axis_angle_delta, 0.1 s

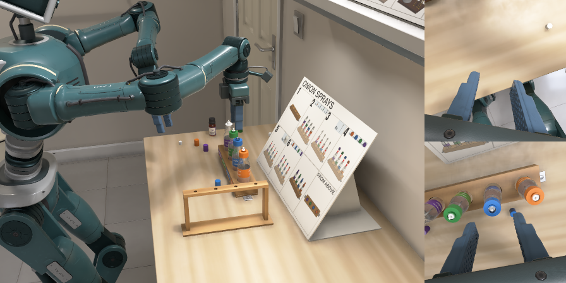R 559 -109 1035, -1 0 -100, -1 -100 0, 44. L 362 -26 1011, 17 -11 -98, -54 -84 0, 38. Base. Camera 301 -1313 1575, 14 89 -44, 98 -17 -4

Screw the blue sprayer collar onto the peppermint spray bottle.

right position: 0.3 0.1 -1.6; rotation: -0.05 -1.00 -0.01 0.5
left position: 0.0 0.0 0.0; rotation: -0.12 0.99 -0.11 0.1
base: 0.0 0.0 0.0
